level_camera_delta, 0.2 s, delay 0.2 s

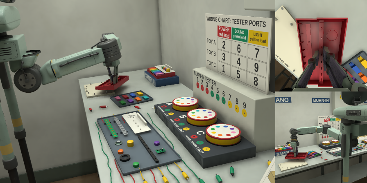R -183 458 1640, 1 100 0, 93 -1 -37, 11. Base. Camera 522, -3 31 95, 100 9 0

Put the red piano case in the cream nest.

R422508548500434501489 B500500500
